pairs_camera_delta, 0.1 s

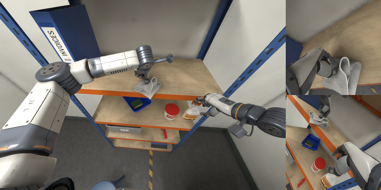R 270 63 456, -15 40 91, -39 -86 32, 25, tips 15 19 124, 15 75 125, 6 43 74, -10 40 66, -21 39 59. L 15 -77 537, 6 65 75, 17 74 -65, 5, tips 15 -33 124, 15 -63 125, 6 -43 74, -10 -40 66, -21 -39 60. Camera 1666, 0 -67 -74

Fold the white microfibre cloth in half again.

R: position x=+0 y=+0 z=+0 grip=-1 thumb thumb_x=+0 thumb_y=+0 thumb_z=+0 index index_x=+0 index_y=-1 index_z=+0 middle middle_x=+0 middle_y=+0 middle_z=+0 ring ring_x=+0 ring_y=+0 ring_z=+0 little little_x=+1 little_y=+0 little_z=-1 | L: position x=+0 y=+13 z=-7 rotation rx=-0.5 ry=+3.5 rz=+4.3 grip=+5 thumb thumb_x=-1 thumb_y=+4 thumb_z=+1 index index_x=+0 index_y=+1 index_z=+0 middle middle_x=+0 middle_y=+0 middle_z=+0 ring ring_x=+0 ring_y=+0 ring_z=-1 little little_x=+0 little_y=+0 little_z=+1
